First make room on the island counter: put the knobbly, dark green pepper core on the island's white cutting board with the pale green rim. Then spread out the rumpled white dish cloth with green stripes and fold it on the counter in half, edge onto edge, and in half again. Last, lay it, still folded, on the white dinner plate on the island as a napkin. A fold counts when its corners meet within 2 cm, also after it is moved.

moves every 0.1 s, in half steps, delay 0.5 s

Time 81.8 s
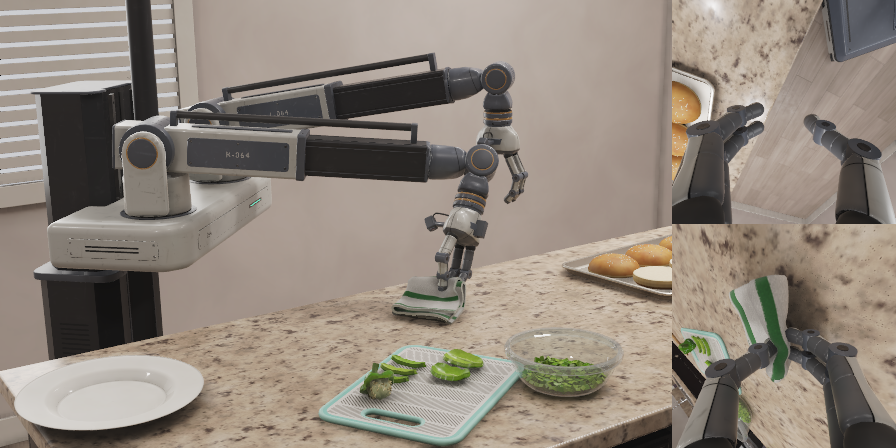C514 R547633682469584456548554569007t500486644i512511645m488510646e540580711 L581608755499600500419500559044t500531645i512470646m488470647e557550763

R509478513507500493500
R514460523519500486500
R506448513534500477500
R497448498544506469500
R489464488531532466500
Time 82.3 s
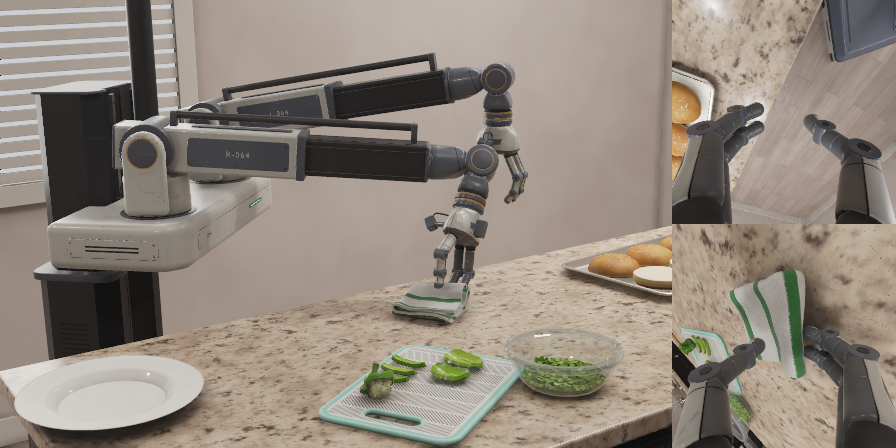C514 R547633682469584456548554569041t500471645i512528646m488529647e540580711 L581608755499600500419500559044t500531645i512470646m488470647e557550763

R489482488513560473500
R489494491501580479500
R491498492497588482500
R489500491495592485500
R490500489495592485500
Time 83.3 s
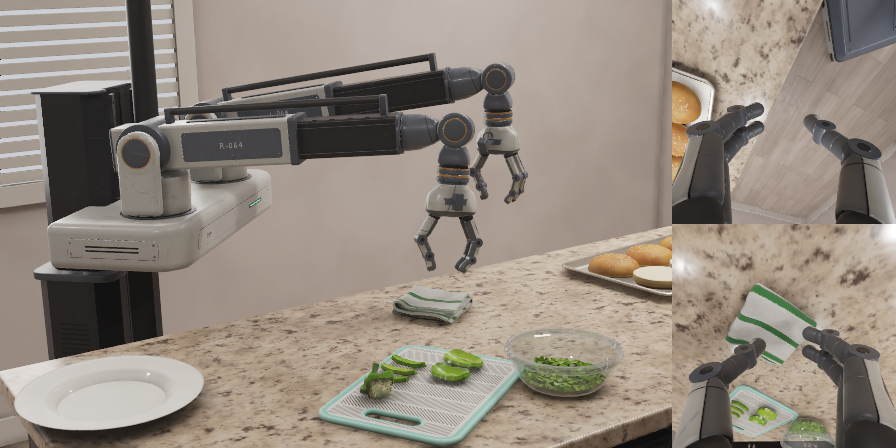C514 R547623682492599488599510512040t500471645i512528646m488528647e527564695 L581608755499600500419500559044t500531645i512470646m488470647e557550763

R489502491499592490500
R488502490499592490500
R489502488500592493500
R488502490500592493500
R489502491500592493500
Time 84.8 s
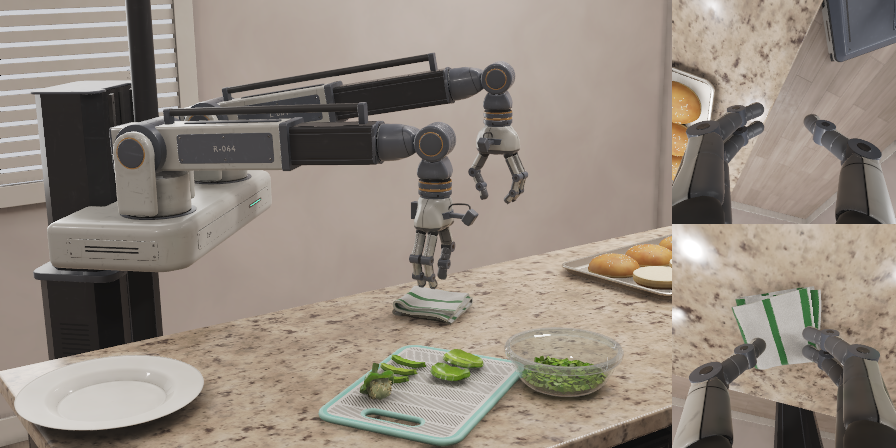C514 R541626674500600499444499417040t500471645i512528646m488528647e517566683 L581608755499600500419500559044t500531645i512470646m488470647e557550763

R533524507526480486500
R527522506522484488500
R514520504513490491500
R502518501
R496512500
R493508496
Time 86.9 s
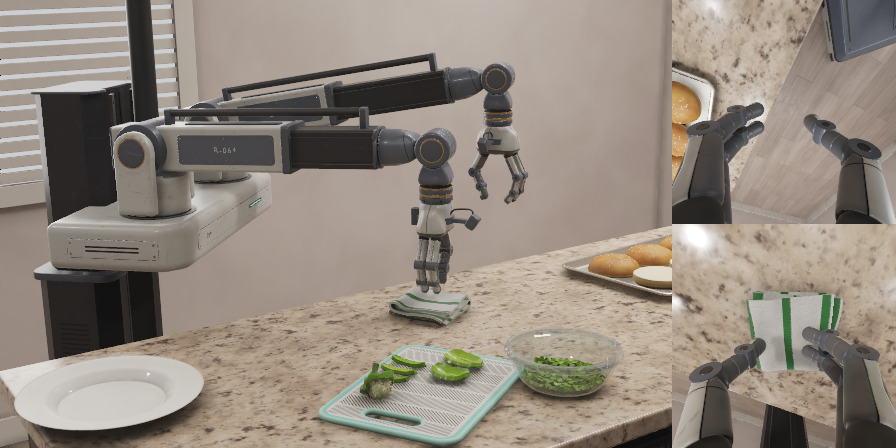C514 R541629676500600499455499411039t500471645i512528646m488528647e517568685 L581608755499600500419500559044t500531645i512470646m488470647e557550763

R493530496
R497516501
hold
R497502501i500501501m500501500
Rt500499500
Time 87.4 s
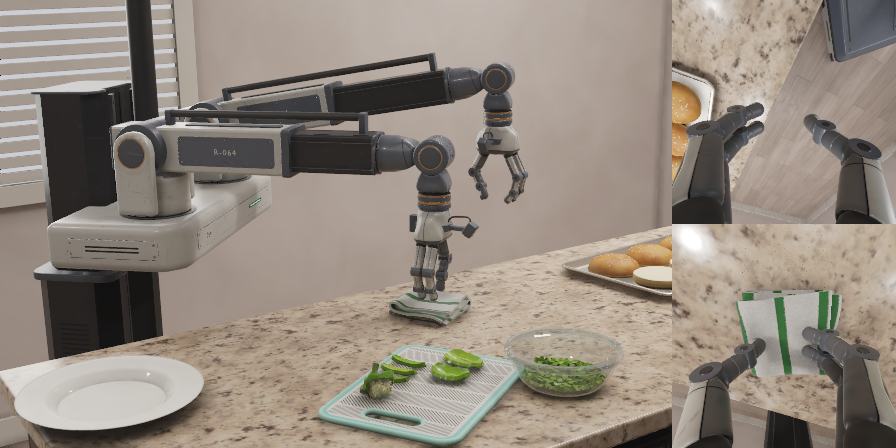C514 R540633675499600499451499413039t500471645i512528646m488528647e516572684 L581608755499600500419500559044t500531645i512470646m488470647e557550763

Rt500504500i500497501m500496500
Ri500496500
Ri500495500m500496500
Rt500504500i500495500m500495500
Rt500504500i500495500
Rt500504500i500495500m500496500
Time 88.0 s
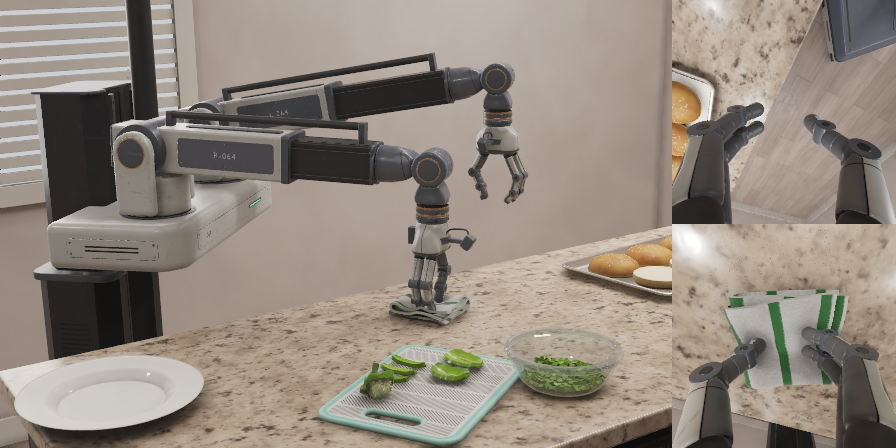C514 R540637674500600499450499414039t500471645i512527646m488527646e516575683 L581608755499600500419500559044t500531645i512470646m488470647e557550763

Rt500504500i500495500m500496500
Rt500504500i500495500m500496500
Rt500504500i500495500m500496500
Rt500505500i500495500m500496500
Ri500495500m500496500
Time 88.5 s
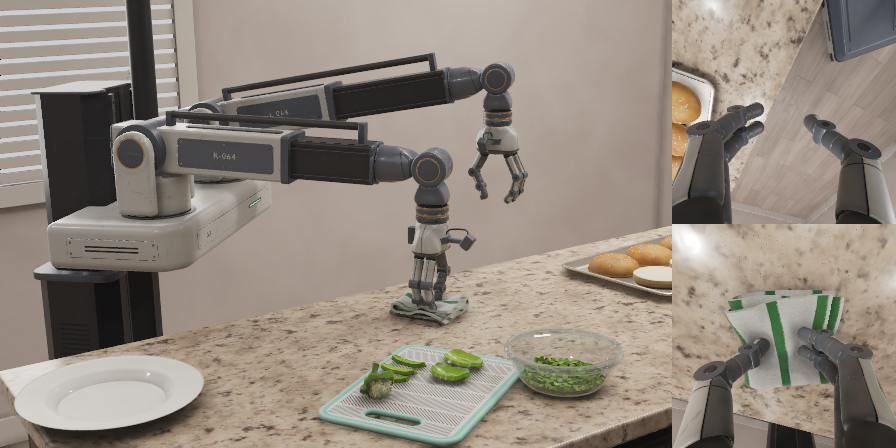C514 R539637674499600499450499414028t500477645i512522646m488522646e516575683 L581608755499600500419500559044t500531645i512470646m488470647e557550763

Rt500505500i500495500m500495500
Rt500505500i500494500
Rt500501500i500494500m500495500
Ri500493499m500494499
Ri500492499m500494500
Ri500492499m500494500
Ri500498499m500494500
Rm500493499
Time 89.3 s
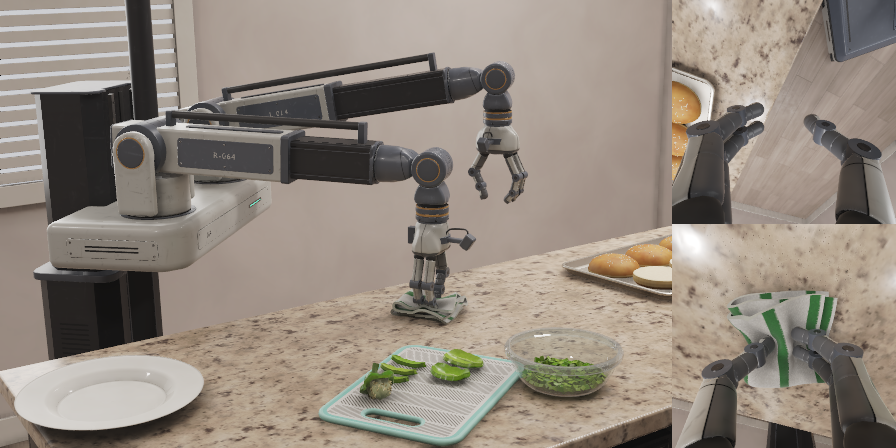C514 R539637674500600499450499414017t500481646i512515648m488517647e516575683 L581608755499600500419500559044t500531645i512470646m488470647e557550763

Rm500492499
Rt500506498i500494498m500494498
Rt500516494i500487495m500488494
Rt500525488i500480491m500481490
Rt500526487i500479490m500480490
Ri500481491m500482491
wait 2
R496478500
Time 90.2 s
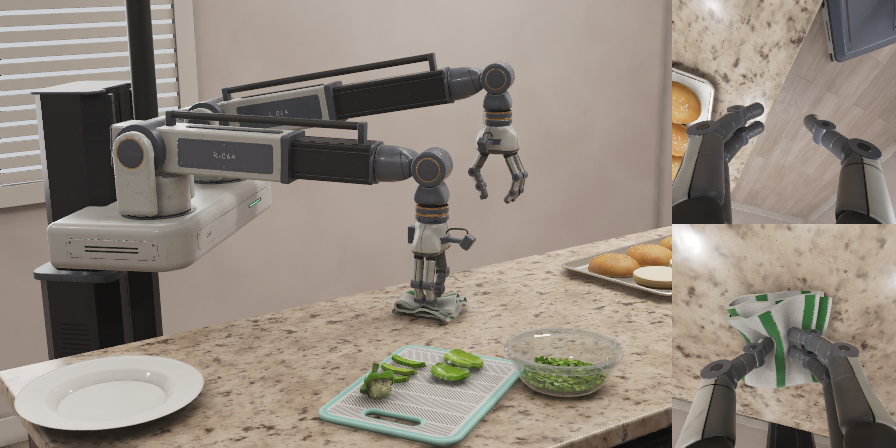C514 R539637674499600499450499414012t500481646i512511647m488510647e516575683 L581608755499600500419500559044t500531645i512470646m488470647e557550763

R493452496
R492442495
R490446496
R494466498
hold
hold
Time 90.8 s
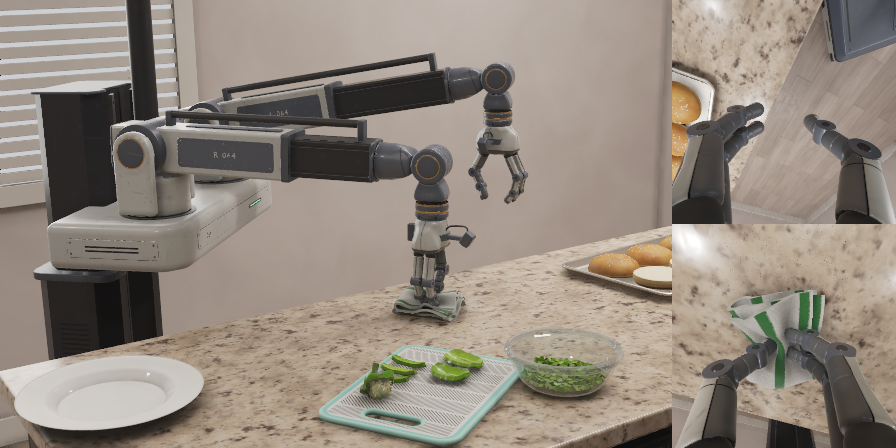C514 R539634674499600499450499414007t500484644i512508646m488508646e516574683 L581608755499600500419500559044t500531645i512470646m488470647e557550763

hold
hold
hold
hold
hold
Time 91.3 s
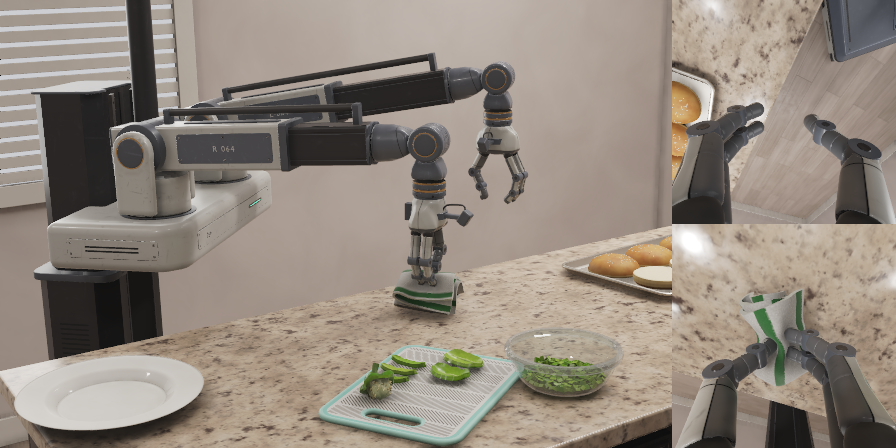C514 R538626673499600499450499413007t500484644i512508646m488508646e514566682 L581608755499600500419500559044t500531645i512470646m488470647e557550763

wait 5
R481474488
R463452476
R447442464500496500500
R436448455499488502500
R424460444498462506500
R414474441496438510500
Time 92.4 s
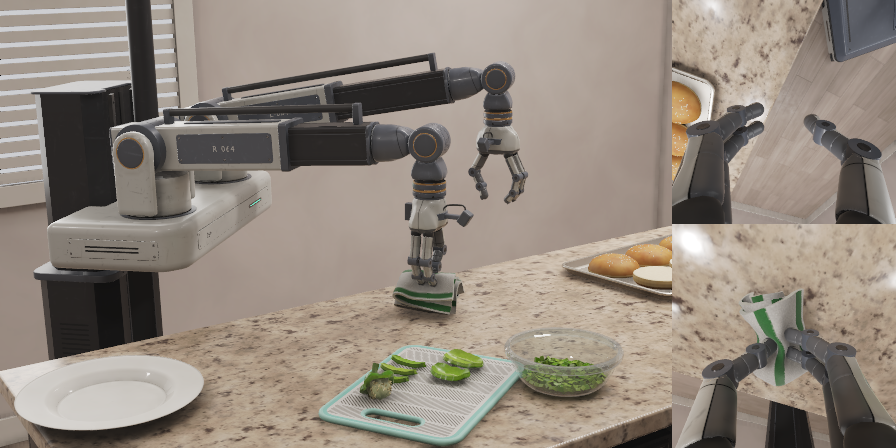C514 R538626673499600499450499413007t500484644i512508646m488508646e514566682 L581608755499600500419500559044t500531645i512470646m488470647e557550763

R411488439498428511500
R411496436498426511500t500522489
R411500436500426512500
R411502436501426513500
R411502436501426513500
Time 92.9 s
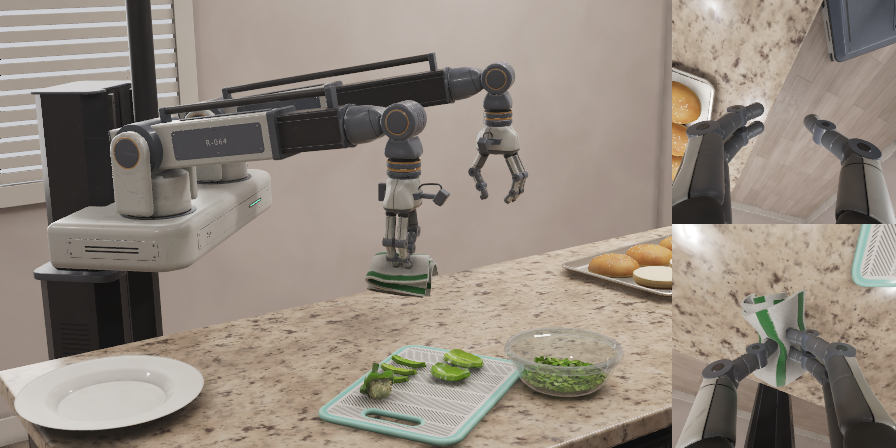C514 R524614662498600498462497408007t500485644i512508646m488508646e502556675 L581608755499600500419500559044t500531645i512470646m488470647e557550763

R409502437500428514500
R409500437502428515500
R411500436504426517500
R411500436506426516500
R411502436506428516500
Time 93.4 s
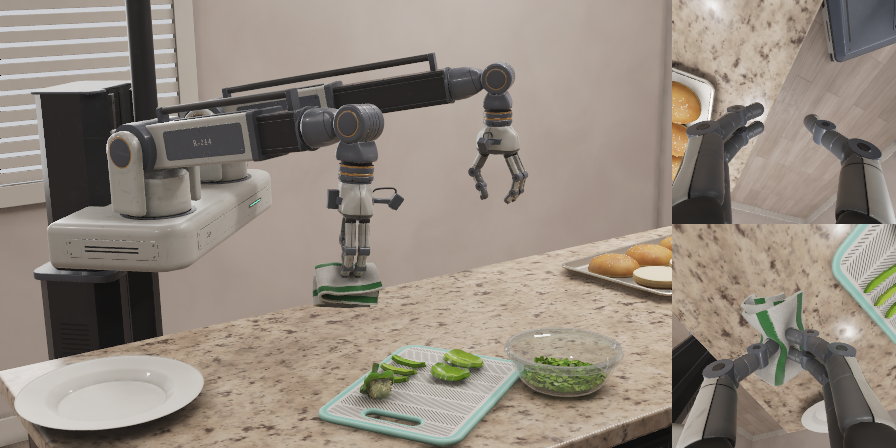C514 R500613645491599494527496404005t500486644i512509646m488508646e485556664 L581608755499600500419500559044t500531645i512470646m488470647e557550763

R411502436507428519500
R409500437507428519500
R411500436509428520500
R411502436510430521500
R412502437510430521500
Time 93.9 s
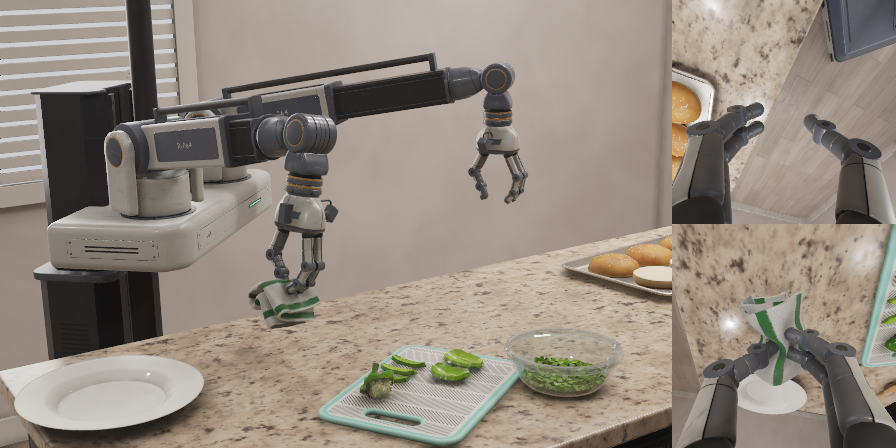C514 R476614627484598488581506441005t500486644i512509646m488508646e469558653 L581608755499600500419500559044t500531645i512470646m488470647e557550763

R413502440513430520500
R416504442513432520500
R423508446511438519500
R435518454506460513500
R442528461
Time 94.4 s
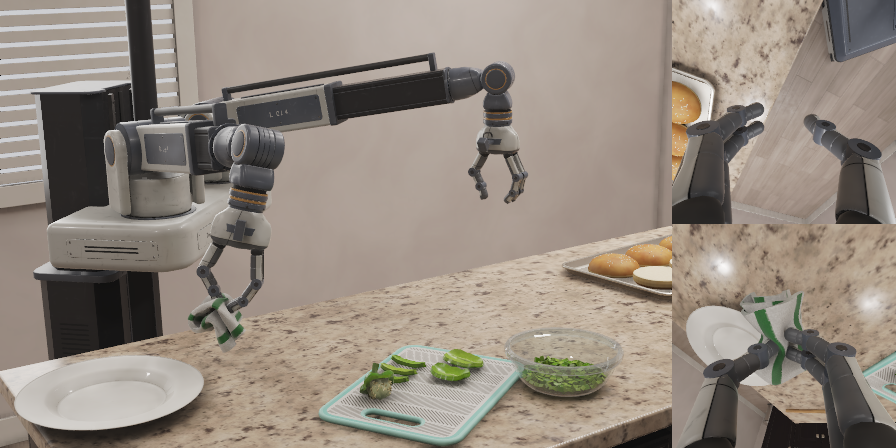C514 R451615610477596483597524503004t500487643i512508646m488508646e453560642 L581608755499600500419500559044t500531645i512470646m488470647e557550763

R449532465
R454534468
R457530470
R458524473
R463514476
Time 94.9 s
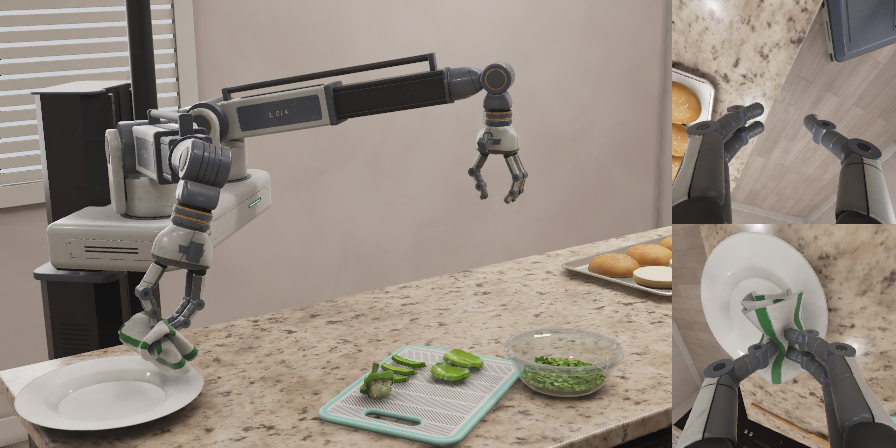C514 R430618594471594479576535554004t500487643i512508646m488508646e439563631 L581608755499600500419500559044t500531645i512470646m488470647e557550763

R470508481
R483502489
hold
R499498502
hold
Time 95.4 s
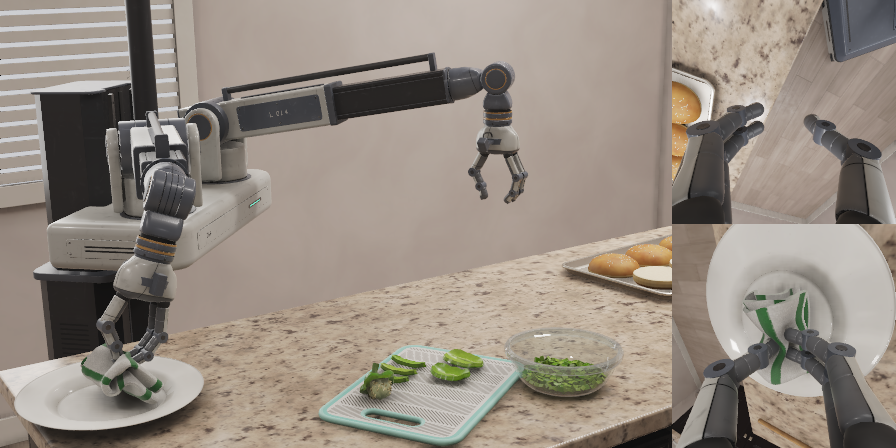C514 R418627585471593479576536555004t500487643i512508646m488508646e430570623 L581608755499600500419500559044t500531645i512470646m488470647e557550763

hold
R499496502502498501500
hold
R499496502500500500500t500517492i500485493m500486493
Rt500503498i500500498m500501498
Rt500487502i500517501m500517501
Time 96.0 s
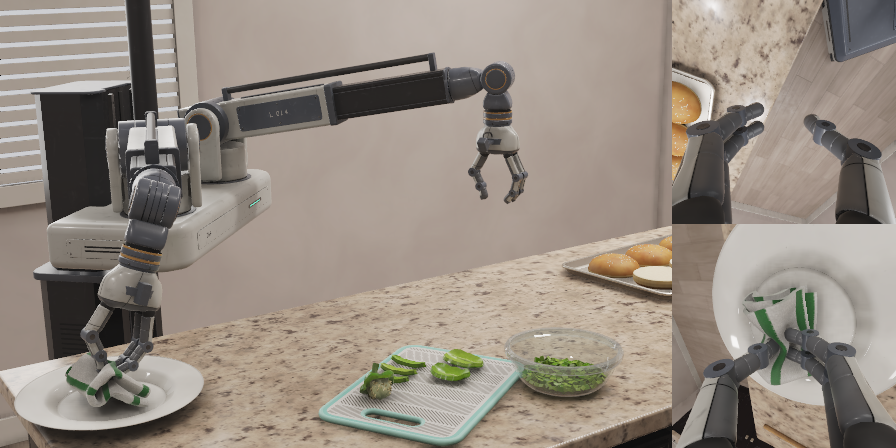C514 R414629582471593479576536555004t500487643i512508646m488508646e427572620 L581608755499600500419500559044t500531645i512470646m488470647e557550763

Rt500481502i500522501m500522501
Rt500480502i500523501m500523501
Rt500488501i500513500m500514500
R499498502t500496500i500505500m500505500
Ri500500499
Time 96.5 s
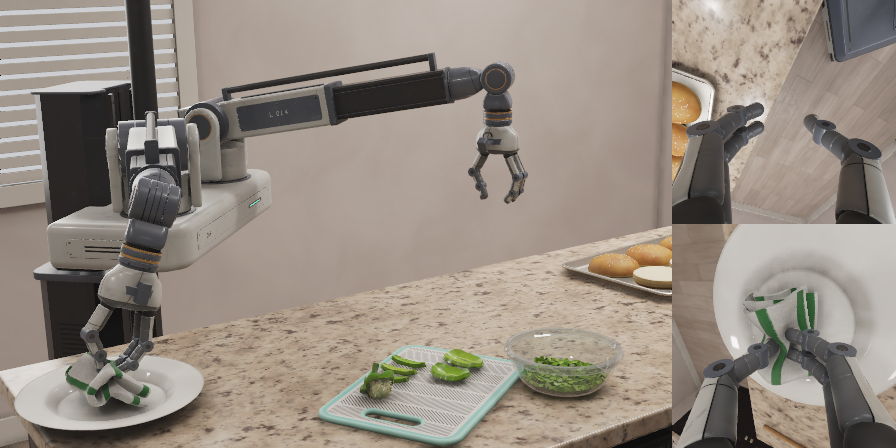C514 R414628582471593479576536555007t500486644i512510646m488510646e427571620 L581608755499600500419500559044t500531645i512470646m488470647e557550763

R499482502505500492500t500501500i500499500
R497454501516500479500m500499500
R501430498526500467500
R511416498531498458500
R533416497524498466500
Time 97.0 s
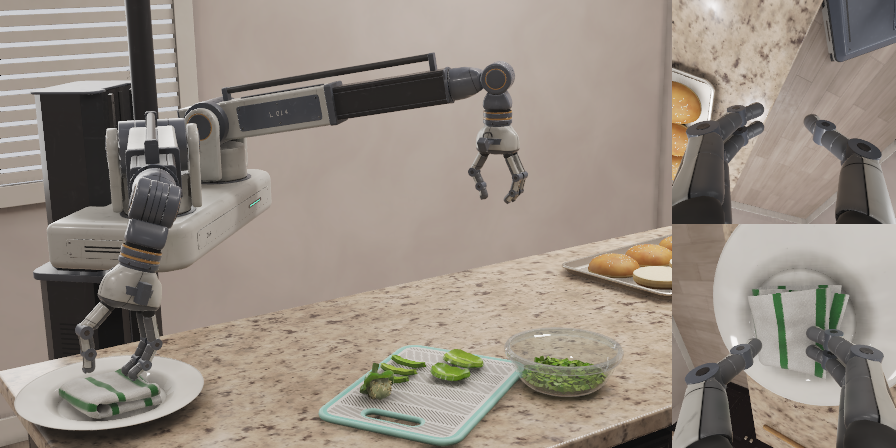C514 R414628582471593479575536555048t500467646i512532647m488532647e427571620 L581608755499600500419500559044t500531645i512470646m488470647e557550763

R559422500514500483500
R583432503
R594440505
R585450504
R567460503
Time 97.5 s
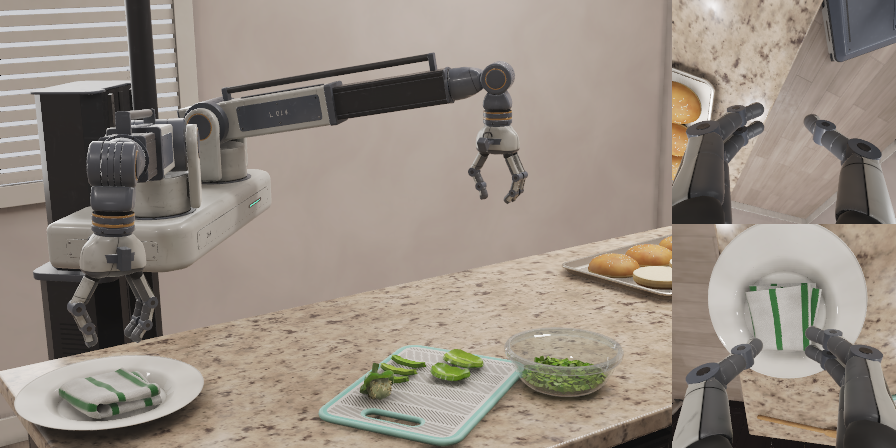C514 R416614582496600497580505559047t500468646i512531647m488531647e418558610 L580608755499600500419500559044t500531645i512470646m488470647e557550763

R541476503
R518488502
hold
hold
hold
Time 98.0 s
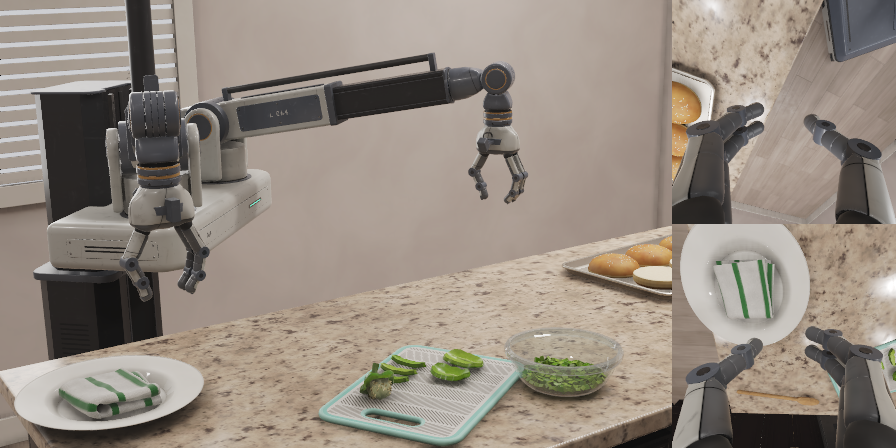C514 R438598582499600501580500559047t500468646i512531647m488531647e431544606 L581608755499600500419500559044t500531645i512470646m488470647e557550763

hold
hold
hold
hold
hold
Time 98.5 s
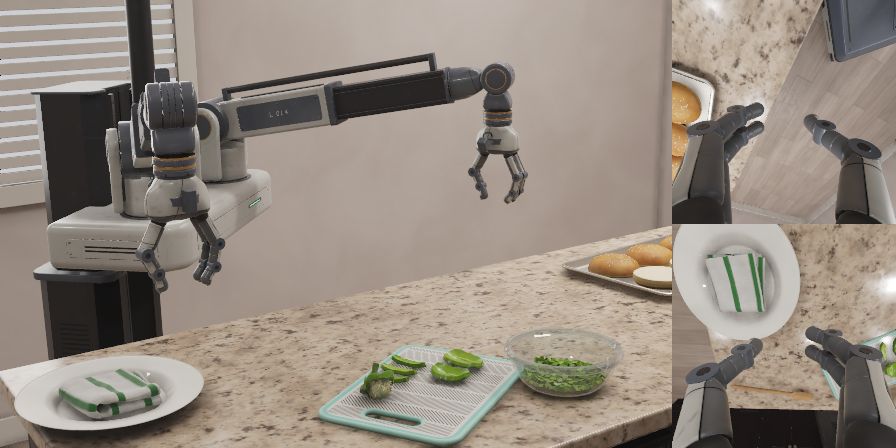C514 R442596583500600501580500559047t500468646i512531647m488531647e436541606 L581608755499600500419500559044t500531645i512470646m488470647e557550763

hold
hold
hold
hold
hold
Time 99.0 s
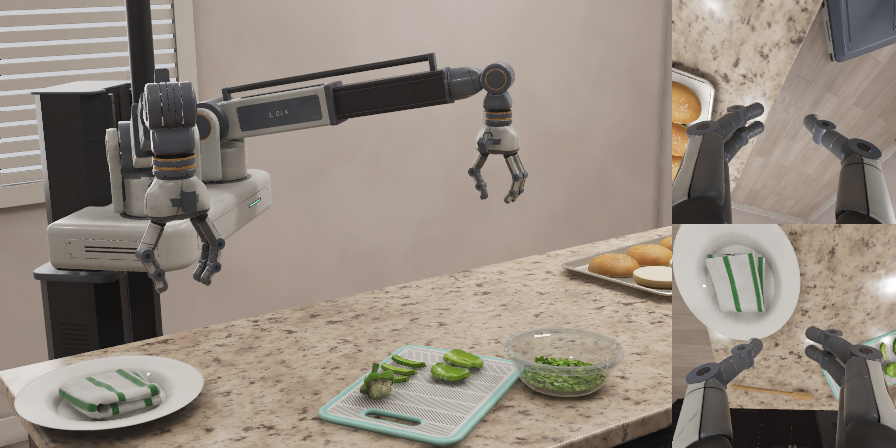C514 R442596582500600501580500559047t500468646i512531647m488531647e436541606 L581608755499600500419500559044t500531645i512470646m488470647e557550763

done
